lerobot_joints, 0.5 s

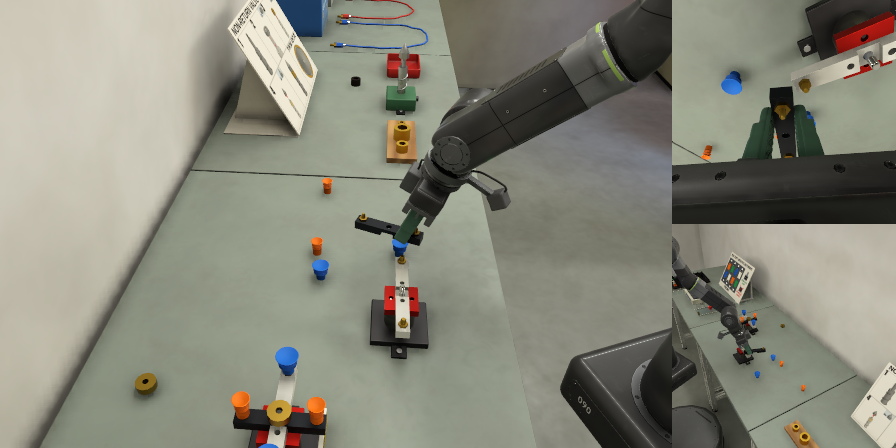R joints 45 26 108 2 25 -5, 332 -364 973, 26 -25 -93, 67 74 0, 19. Torso joints 480. Base. Camera 656 263 1522, -25 -75 -61, -95 31 0
{"j1.pos": 45.4, "j2.pos": 26.1, "j3.pos": 107.6, "j4.pos": 2.0, "j5.pos": 25.2, "j6.pos": -4.8, "grip.pos": 18, "t1.pos": 479.6, "forward.pos": 0.0, "left.pos": 0.0, "turn_left.pos": 0.0}

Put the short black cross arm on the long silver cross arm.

{"j1.pos": 37.6, "j2.pos": 20.1, "j3.pos": 114.3, "j4.pos": 10.7, "j5.pos": 25.5, "j6.pos": -21.4, "grip.pos": 0, "t1.pos": 479.6, "forward.pos": 0.0, "left.pos": 0.1, "turn_left.pos": 0.0}
